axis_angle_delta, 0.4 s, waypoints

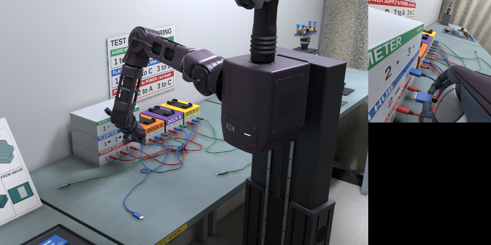R 77 -598 932, 2 -45 -89, -100 -9 2, 6, tips 14 25 90, 15 50 92, 5 37 55, -8 35 48, -18 35 44. Base. Camera 929 770 1642, -59 -72 -37, -78 63 1

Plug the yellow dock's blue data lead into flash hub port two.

position: 0.2 -1.1 -0.2; rotation: -0.77 0.64 0.05 0.4; gripper: 0.0; thumb: 0.0 0.4 -0.2; index: 0.1 -0.4 -0.2; middle: 0.0 0.0 0.0; ring: 0.0 0.0 -0.1; little: 0.0 0.0 0.0
base: 0.0 0.0 0.0
